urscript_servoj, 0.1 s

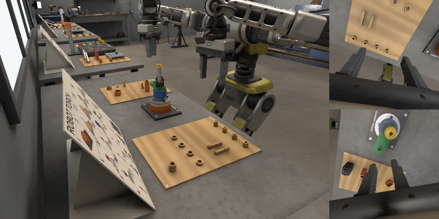R joints 104 24 -86 94 -77 99 128, 428 -58 1030, 0 0 -100, 83 56 0, 28. L joints 102 68 -84 117 102 -103 -120, 371 288 1010, 0 0 -100, 17 -99 0, 70. Torso joints 367. Base. Camera 814 836 1236, -40 -81 -44, -89 45 -2
servoj([1.8128, 0.4111, -1.4931, 1.6429, -1.3362, 1.7241, 2.2384]) # right
rq_move(190) # right
servoj([1.7741, 1.1866, -1.4627, 2.0361, 1.7773, -1.7961, -2.0925]) # left
rq_move(94) # left
set_torso([0.367])
set_base([0.000, 0.000, 0.0000])

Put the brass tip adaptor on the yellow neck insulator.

servoj([1.7707, 0.5787, -1.4739, 1.7125, -1.3746, 1.7465, 1.8022]) # right
